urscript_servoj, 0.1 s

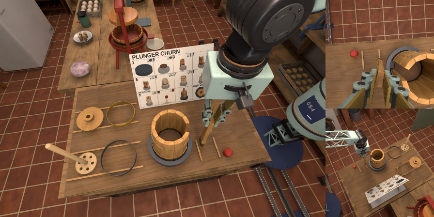R joints -5 33 93 4 54 105, 821 92 1128, -1 5 -100, 98 -20 -2, 15. Torso joints 155. Camera 1009 291 1593, -6 -50 -86, -99 16 -2
servoj([-0.0924, 0.5731, 1.6230, 0.0652, 0.9508, 1.8307])
rq_move(234)
set_torso([0.155])

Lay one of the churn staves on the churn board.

servoj([-0.0585, 0.5127, 1.7490, 0.1818, 0.9027, 1.6867])
rq_move(255)
